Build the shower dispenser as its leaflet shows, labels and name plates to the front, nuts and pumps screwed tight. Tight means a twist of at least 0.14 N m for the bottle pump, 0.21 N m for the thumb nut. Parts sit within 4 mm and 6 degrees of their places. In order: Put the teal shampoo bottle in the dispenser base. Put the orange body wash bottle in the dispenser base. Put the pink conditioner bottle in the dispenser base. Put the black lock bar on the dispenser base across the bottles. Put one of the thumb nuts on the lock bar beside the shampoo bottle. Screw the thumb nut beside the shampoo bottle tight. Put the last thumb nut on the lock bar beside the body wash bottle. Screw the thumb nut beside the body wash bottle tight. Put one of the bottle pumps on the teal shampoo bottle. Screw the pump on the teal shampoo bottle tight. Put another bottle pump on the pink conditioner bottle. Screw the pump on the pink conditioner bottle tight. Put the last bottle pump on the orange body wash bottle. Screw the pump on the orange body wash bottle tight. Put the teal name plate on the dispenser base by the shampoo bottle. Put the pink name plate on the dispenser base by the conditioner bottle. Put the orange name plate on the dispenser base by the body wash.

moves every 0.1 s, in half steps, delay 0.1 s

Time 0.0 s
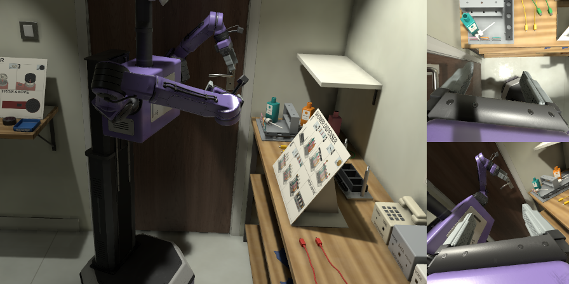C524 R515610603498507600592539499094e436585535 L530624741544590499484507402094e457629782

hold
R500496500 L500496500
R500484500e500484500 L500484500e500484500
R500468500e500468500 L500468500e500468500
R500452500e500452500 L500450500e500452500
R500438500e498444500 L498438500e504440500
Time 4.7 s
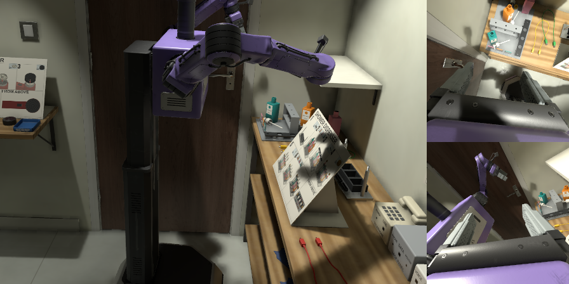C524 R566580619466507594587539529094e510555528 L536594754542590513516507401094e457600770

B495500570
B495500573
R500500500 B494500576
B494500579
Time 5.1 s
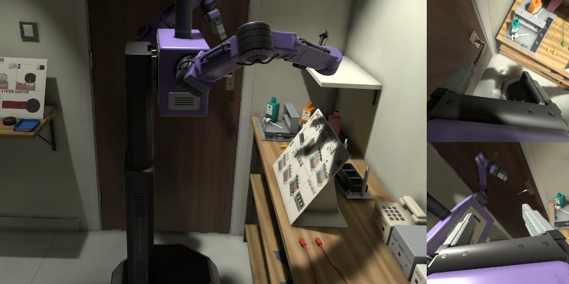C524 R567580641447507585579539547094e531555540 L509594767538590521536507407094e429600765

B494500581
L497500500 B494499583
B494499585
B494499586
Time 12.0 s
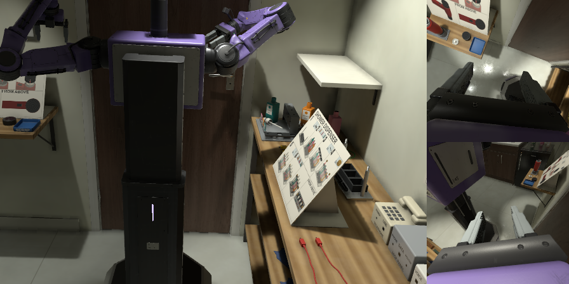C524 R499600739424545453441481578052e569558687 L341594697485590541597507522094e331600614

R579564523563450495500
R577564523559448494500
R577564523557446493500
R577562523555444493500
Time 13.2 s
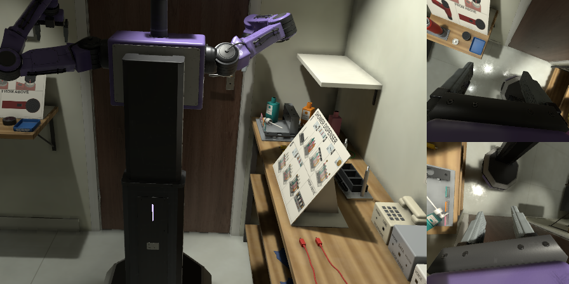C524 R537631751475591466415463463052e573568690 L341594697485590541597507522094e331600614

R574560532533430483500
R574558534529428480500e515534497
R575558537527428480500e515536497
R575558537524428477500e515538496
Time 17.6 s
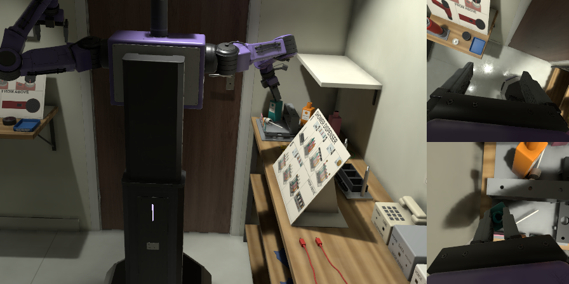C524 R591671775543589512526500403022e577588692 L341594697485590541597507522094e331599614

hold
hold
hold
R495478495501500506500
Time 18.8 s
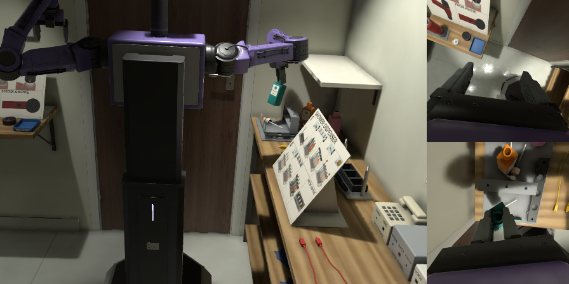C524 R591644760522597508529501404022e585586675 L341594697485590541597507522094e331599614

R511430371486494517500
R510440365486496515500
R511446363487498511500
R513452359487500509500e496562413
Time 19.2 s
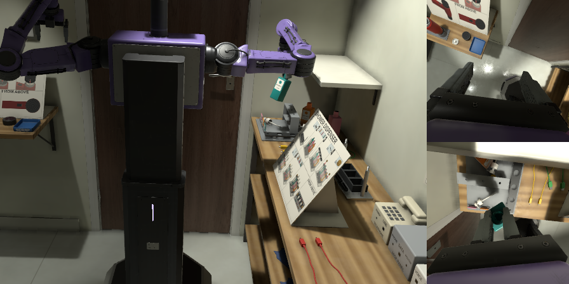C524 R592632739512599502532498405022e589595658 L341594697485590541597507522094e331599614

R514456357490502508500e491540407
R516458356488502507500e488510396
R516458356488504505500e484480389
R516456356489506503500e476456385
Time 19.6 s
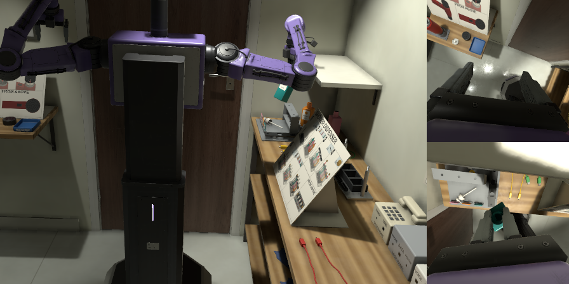C524 R594625716507600497532495405022e588604643 L341594697485590541597507522094e331599614

R516454356487508503500e468438377
R516450356487508501500e453424378 Le500500498
R520448357488510499500e442418381
R526446360488512497500e432410391
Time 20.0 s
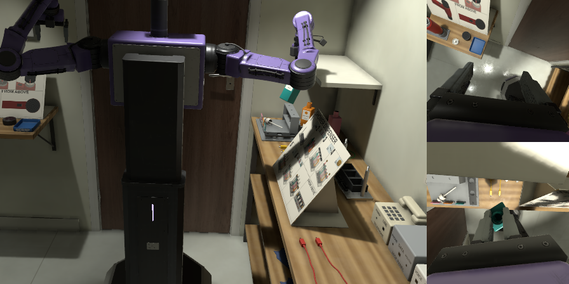C524 R598618693505600491528490404022e583597623 L341594697485590541597507522094e331600614

R535446362487514495500e426414404
R548446370487518493500e428420423
R565448376486520490500e439436444
R586454389486522488500e460456468 L500500500
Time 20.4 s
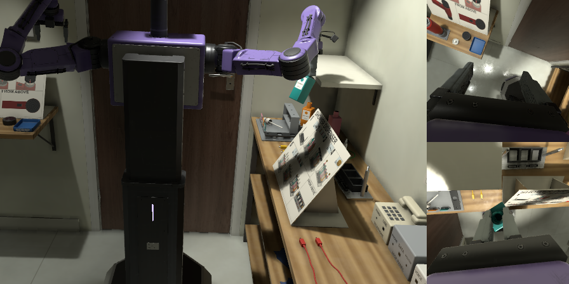C524 R604610671507599485520484403022e572584607 L341594697485590541597507522094e331599614

R604464402487522487500e480468489
R621476418487522485500e499478506
R632488429487522485500e516492520
R638504441490522483500e531508532
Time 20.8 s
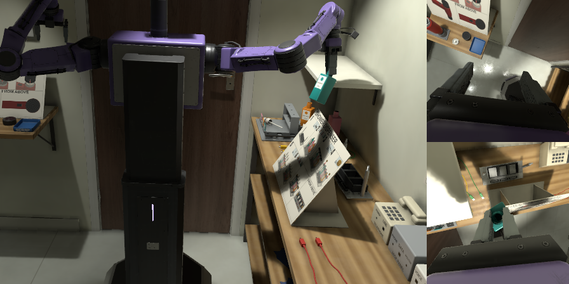C524 R621604656511597477506476403022e567577603 L341594697485590541597507522094e331599613

R638524449490520481500e541530537
R625552458491520479500e538548532
R610580463491518477500e533566524
R577606469493516478500
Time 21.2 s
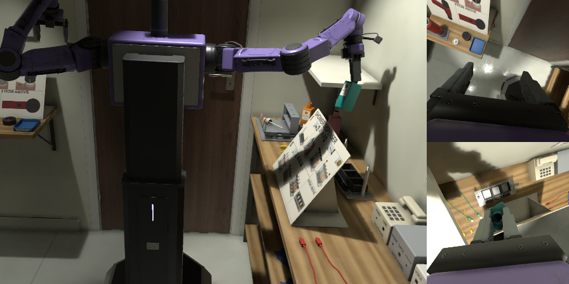C524 R642609647517594471492472404022e573580609 L341594697485590541597507522094e331599613

R547624476497512479500
R516636483501508480500
R497642487505508479500e470586464
R486644490511508478500e455588456
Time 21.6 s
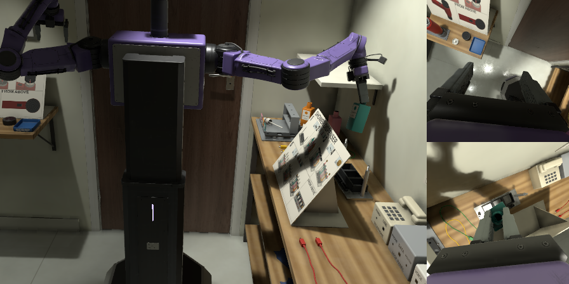C524 R650629643525591467481471406022e574593608 L341594697485590541597507522094e331599613

R481640493515508479500e450586459
R483616496519508482500
R488590499518506484500e459532467
R492568500518506486500e476448470
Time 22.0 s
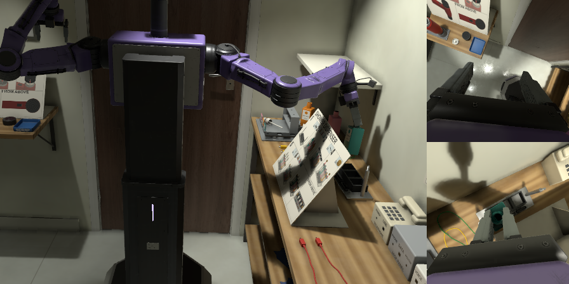C524 R648651641534590473474482405022e567606601 L341594697485590541597507522094e331599613

R494558499517506488500e488392474
R497550497519506488500e497376489
R499544496519506488500e497396497
R501530496515504489500e498432501
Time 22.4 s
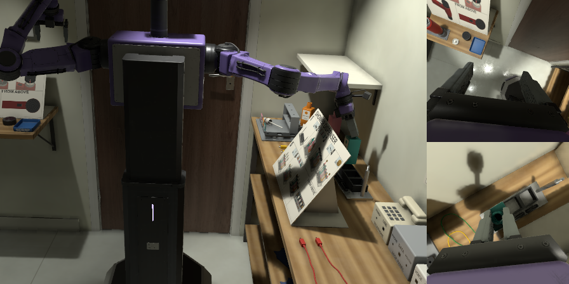C524 R647660641540590480470492405022e564596597 L341594697485590541597507522094e331599613

R500516498510502494500e498462501
hold
hold
hold
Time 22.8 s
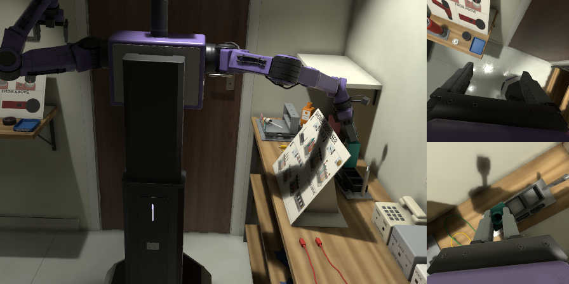C524 R647664641543589485468500405022e564587597 L341594697485590541597507522094e331599613

hold
R496502499
R494504499e500484502
R494508499e501478504
R496510501e504478507
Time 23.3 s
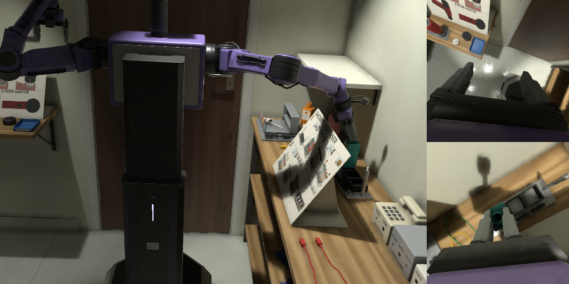C524 R647664641543589485468500405022e563586597 L341594697485590541597507522094e331599613

R498518501e508482510
R500524502e511484513
R500532500e516482518
R500536500e519478523
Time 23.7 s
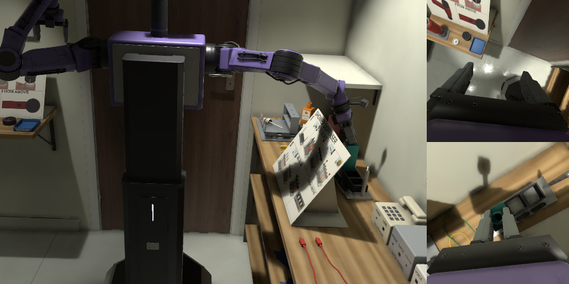C524 R646667641543589485468500405022e565583599 L341594697485590541597507522094e331599613

R498532500e517478523
R498524500e516484520
Re509488513
hold
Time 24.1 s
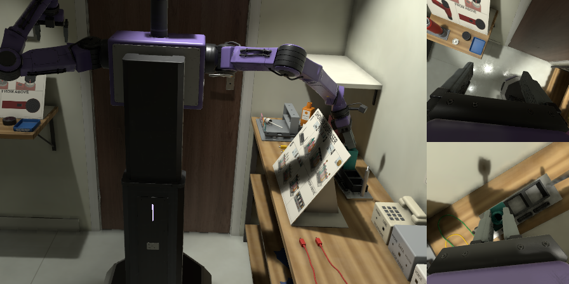C524 R646672641543589485468500405022e568580602 L341594697485590541597507522094e331599613

R500502500
hold
hold
R500502500500500500518
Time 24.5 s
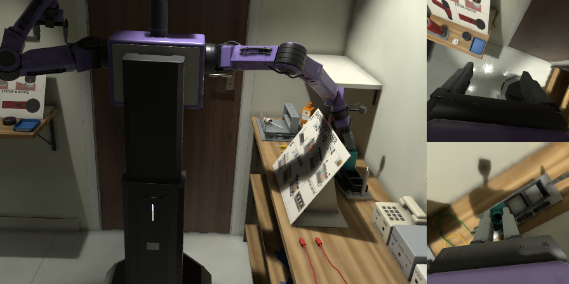C524 R646672641543589485468500405022e568579603 L341594697485590541597507522094e331599613

hold
hold
hold
R498492501
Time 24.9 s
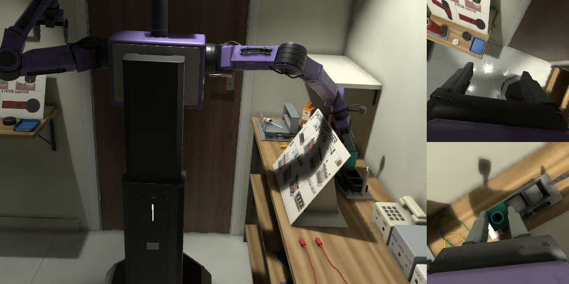C524 R646673641543589485468500405040e568579603 L341594697485590541597507522094e331599613

R493480502e496468507
R486460505500500502500e492454508
R480438507499500506500
R482412506495498513512
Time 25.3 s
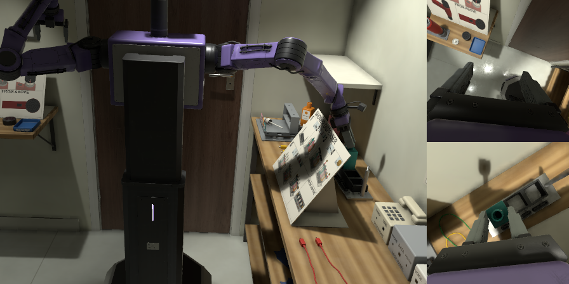C524 R645669641543589485468500405040e568575604 L341594697485590541597507522094e331599613

R493390504489496522500
R505374505486494525500e493454519
R514364510486492523500e498458524
R514362518486492515500e496458524
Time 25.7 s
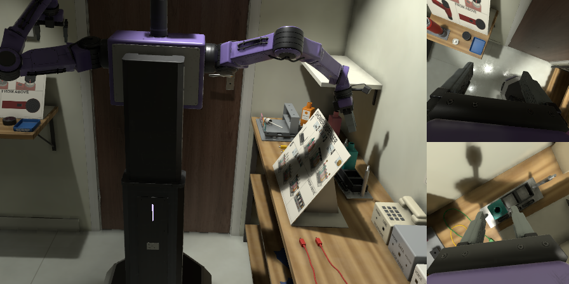C524 R644651642534592481470491405052e565567605 L341594697485590541597507522094e331599613

R510360527486492507500e494454525
R495364536488494499500e491472512
R475368545489496495500e492500492
R452380552490496491500e493522478
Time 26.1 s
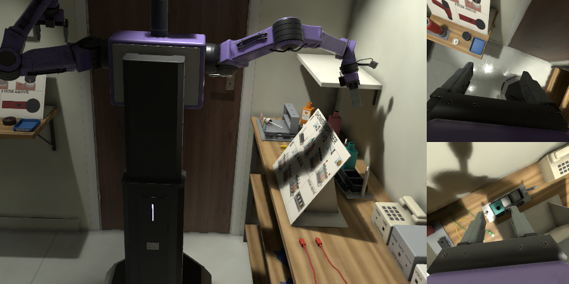C524 R645629647531592475475483405052e564560609 L341594697485590541597507522094e331599613

R434392558490496491500e497528477
R421408563492496490500e497520485
R409424569492498490500e499506496
R400442575494498492500e503498505
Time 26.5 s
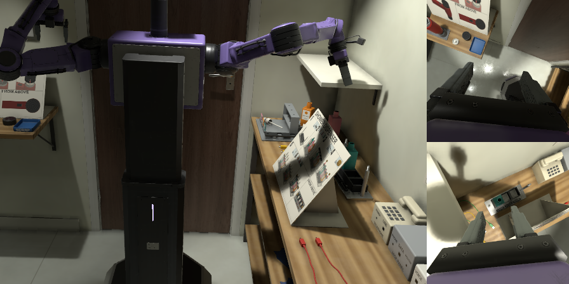C524 R634612656537589472476480405052e563563605 L341594697485590541597507522094e331599613

R394460581496498493500e513500513
R394482588499496494500e526508521
R401508595501496494500e542522529
R412534600503494495500e554528542
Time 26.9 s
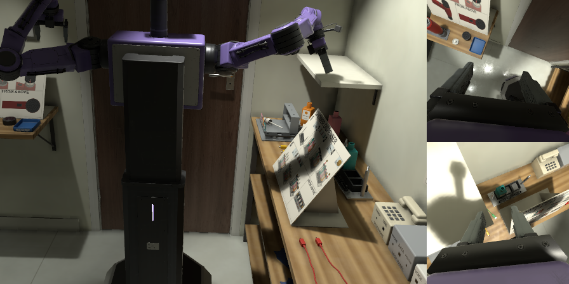C524 R619605668541586471477479405052e564563607 L341594697485590541597507522094e331599614

R428558604507494496500e557526555
R442578603510494494500e557528561
R457592603512494495500
R471600602512492493500
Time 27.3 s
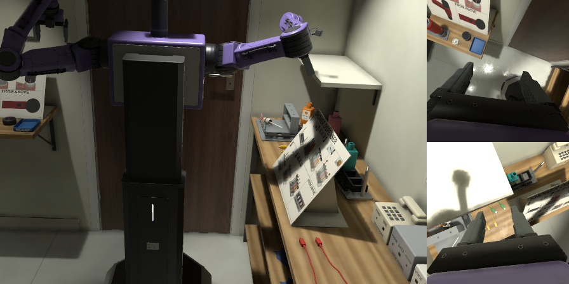C524 R605615686545586475479483404052e573567615 L341594697485590541597507522094e331599613

R484604601513490491500
R496604604511490488500
R503600606512490486500
R511596610511490482500
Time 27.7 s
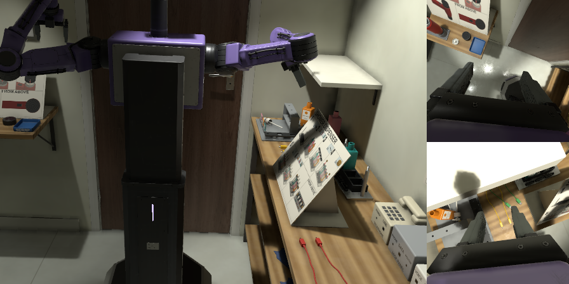C524 R603631703551584482483489402052e582574627 L341594697485590541597507522094e331599613

R516592613511490480500
R521586616510494478500
R527578620508496475500
R532568623505500472500
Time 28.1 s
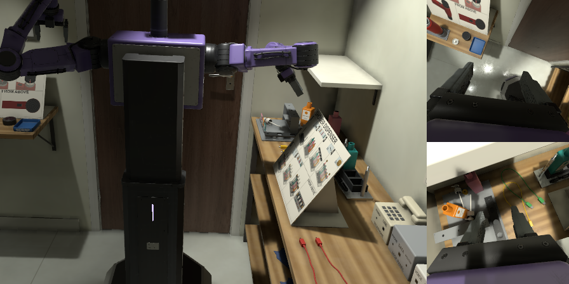C524 R606646721560579488486496401052e588584644 L341594697485590541597507522094e331599613

R534558625503504470500
R537550628503508470500
R541544629501512469500
R544540624500510475500e451586628
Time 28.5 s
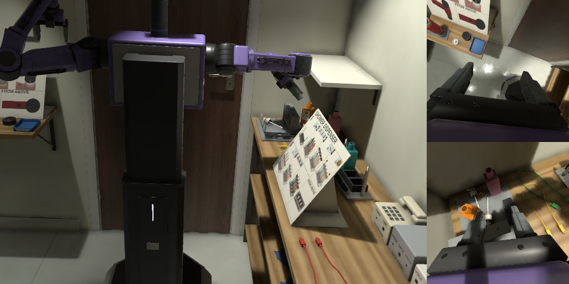C524 R611656741571569487483499402052e588599665 L341594697485590541597507522094e331599613

R547540612498508481500
R544540591498504491500
R539538567500500498500
R531528542501496502500
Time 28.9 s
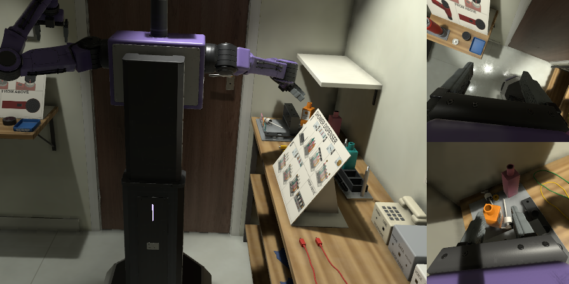C524 R618663759576562482477500403052e580611685 L341594697485590541597507522094e331599613

R519516523
hold
hold
hold
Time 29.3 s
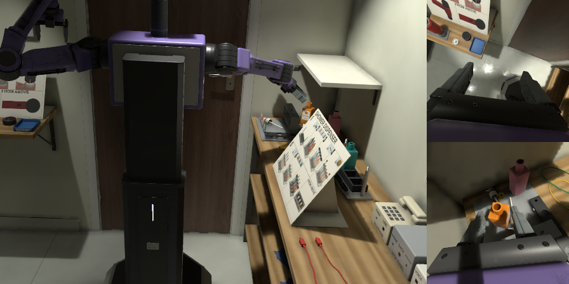C524 R621666763575563483479500402052e576613690 L341594697485590541597507522094e331599613

hold
R513510497
R522520495499500498500
R531526493
R531526493
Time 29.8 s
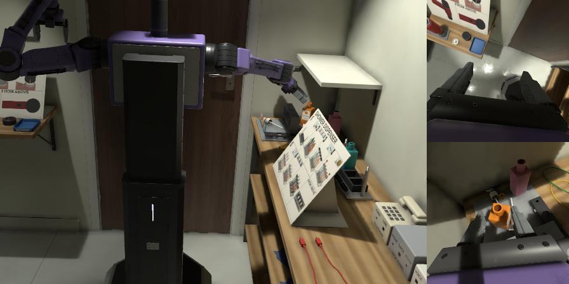C524 R623667763576563484479500402052e576613690 L341594697485590541597507522094e331599613

R526522494
R520516495
R515512497
R513510497
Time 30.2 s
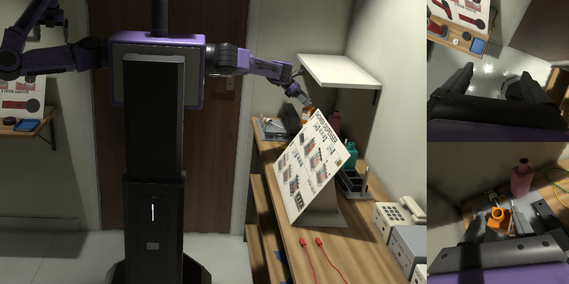C524 R627671762576563483479500402052e575614691 L341594697485590541597507522094e331599613

hold
hold
hold
hold
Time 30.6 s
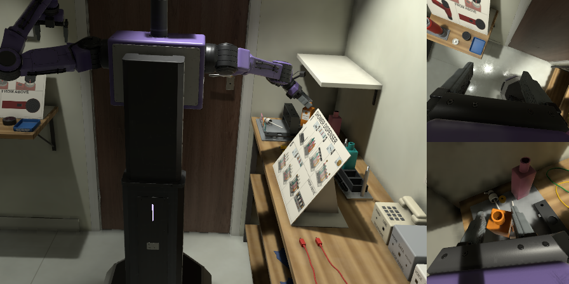C524 R629673761576563483479500402052e575614691 L341594697485590541597507522094e331599613

R500500498500500500460
R500500500500500500460
R500500500500500500460
R500500500500500500477
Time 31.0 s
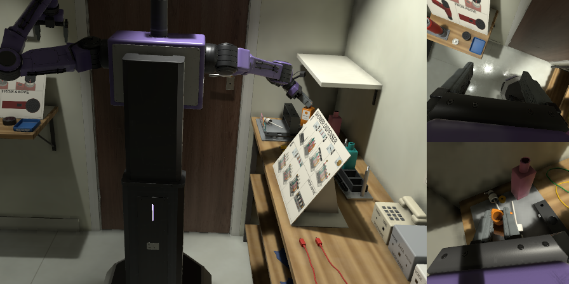C524 R629673761576563483479500402022e575614691 L341594697485590541597507522094e331599613

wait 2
R500498502
R501494506
R499488514
R497482522
R493478529e482504522
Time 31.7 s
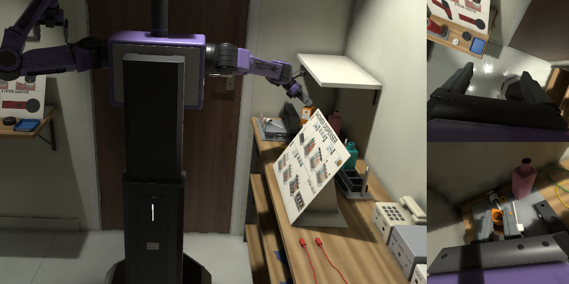C524 R629672762576563483479500402022e575614692 L341594697485590541597507522094e331599613

R493478529
R494482523
R496488516
hold
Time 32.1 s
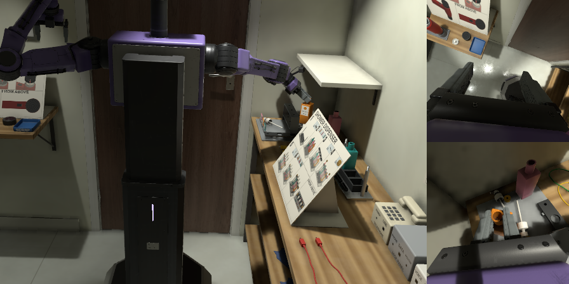C524 R628668767576563483479500402022e572614695 L341594697485590541597507522094e331599614

R500498502
hold
hold
R494496501504500493500
R486490497506500485500
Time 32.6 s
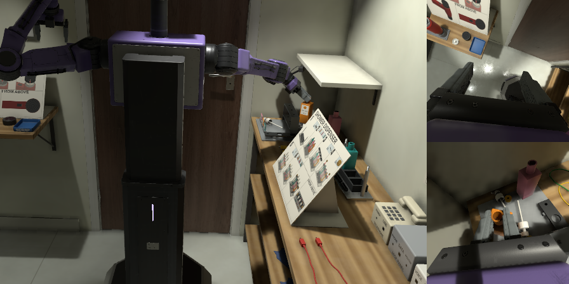C524 R628668767576563483479500402022e571614696 L341594697485590541597507522094e331599614

R477478484510500474500
R472468464514502466500
R476456430514506466500
R483450399513510472500e555476410
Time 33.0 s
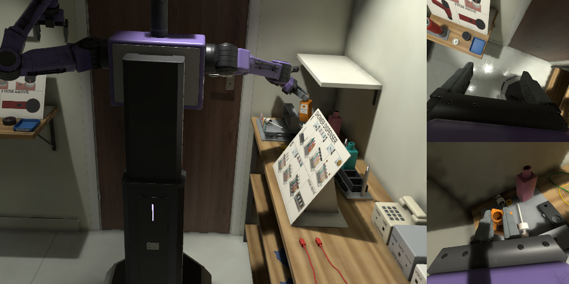C524 R624664764585552487480509403022e575614692 L341594697485590541597507522094e331599614

R493448377508512483500
R499450366505514495500
R498452364502516507500
R492456362503518515500
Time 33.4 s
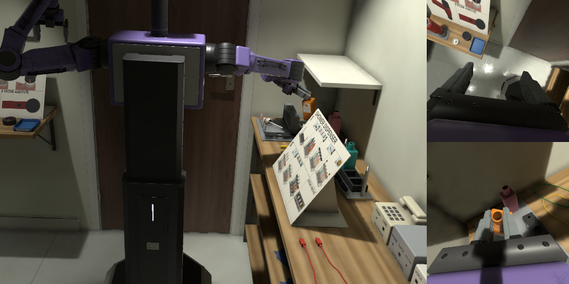C524 R623656745588545485475516404022e584608676 L341594697485590541597507522094e331599613

R479458363503518523500
R469460363506518528500
R456460366507520532500
R445458371506522536500e492414395
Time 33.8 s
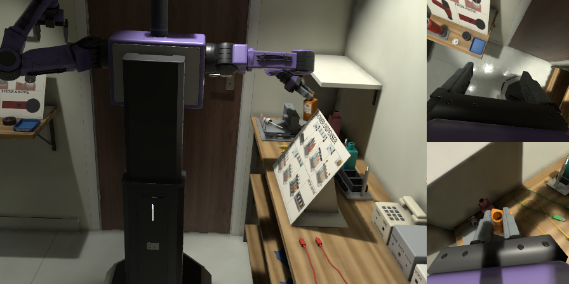C524 R620650723580556479466515407022e589594658 L341594697485590541597507522094e331599613

R435456375503522540500
R430450380501524539500
R430442382497524538500
R435432386493526535500
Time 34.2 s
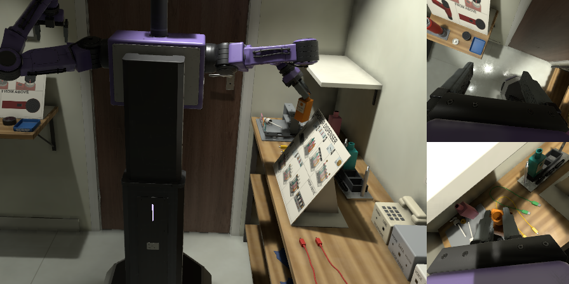C524 R610642703564572472452509412022e587581641 L341594697485590541597507522094e331599613

R447420386486526532500
R459410389481528526500
R476402393475528519500
R494396396470528513500
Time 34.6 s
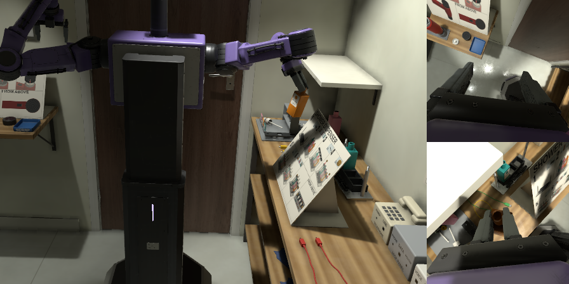C524 R601629685546579459440494420022e580570626 L341594697485590541597507522094e331599613

R514394399466526506500
R530394400465526502500
R553404402466524498500
R571420404468522494500
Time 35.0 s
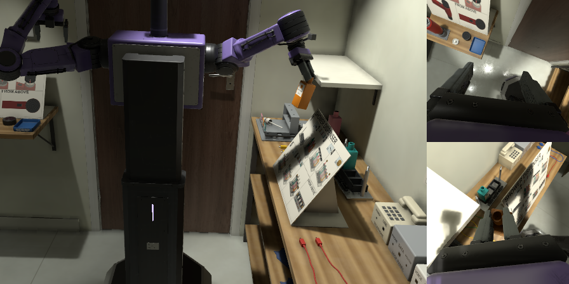C524 R604613668536571439430478432022e570556621 L341594697485590541597507522094e331599613

R590448407477520492500
R604476412486518490500
R612504418494516490500
R615530425500512490500
